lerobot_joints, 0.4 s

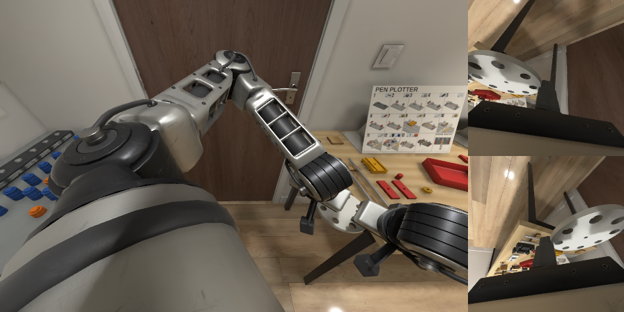R joints 99 11 -112 110 -125 67 -84, 447 35 904, 54 14 -83, -26 96 0, 0. L joints 98 42 -115 133 -131 85 -66, 407 169 904, 53 16 -83, -28 96 1, 0. Torso joints 393. Base. Head 58 42. Camera 84 71 1272, 39 63 -67, 85 -53 0
{"right_j1.pos": 99.2, "right_j2.pos": 11.3, "right_j3.pos": -112.4, "right_j4.pos": 109.6, "right_j5.pos": -125.1, "right_j6.pos": 66.8, "right_j7.pos": -84.5, "right_grip.pos": 0, "left_j1.pos": 97.8, "left_j2.pos": 42.1, "left_j3.pos": -114.7, "left_j4.pos": 133.1, "left_j5.pos": -131.4, "left_j6.pos": 84.7, "left_j7.pos": -65.9, "left_grip.pos": 0, "t1.pos": 392.5, "forward.pos": 0.0, "left.pos": 0.0, "turn_left.pos": 0.0, "pan.pos": 58.1, "tilt.pos": 41.9}

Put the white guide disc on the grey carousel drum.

{"right_j1.pos": 99.2, "right_j2.pos": 11.3, "right_j3.pos": -112.2, "right_j4.pos": 109.8, "right_j5.pos": -125.2, "right_j6.pos": 66.6, "right_j7.pos": -84.3, "right_grip.pos": 0, "left_j1.pos": 97.8, "left_j2.pos": 42.1, "left_j3.pos": -114.5, "left_j4.pos": 133.2, "left_j5.pos": -131.6, "left_j6.pos": 84.5, "left_j7.pos": -65.8, "left_grip.pos": 0, "t1.pos": 392.5, "forward.pos": -3.0, "left.pos": 0.0, "turn_left.pos": -0.3, "pan.pos": 58.0, "tilt.pos": 42.0}
